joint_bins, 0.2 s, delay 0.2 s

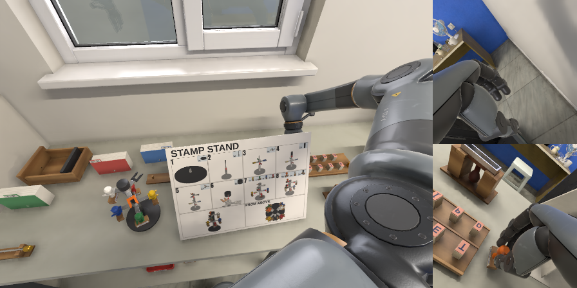R joints 74 88 -120 68 -56 88 1, 361 -540 56, -2 -5 -100, -93 36 0, 12, tips 16 31 123, 25 59 124, 6 60 124, -13 42 58. L joints 110 102 -117 99 -81 115 -14, 378 445 262, 0 0 -100, 91 -42 0, 42, tips 16 -18 123, 26 -76 124, 6 -76 124, -13 -40 67. Torso joints 612. Base. Camera 121 -40 618, 61 -34 -72, -49 -87 0

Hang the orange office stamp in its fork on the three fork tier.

139 137 133 130 121 144 129 0 128 128 128 128 128 128 128 128 128 128 129 127 128 128 128 128 128 128 128 111 128 128 128 128 128 128 128 128 128 128 128 128 128 128 128 128
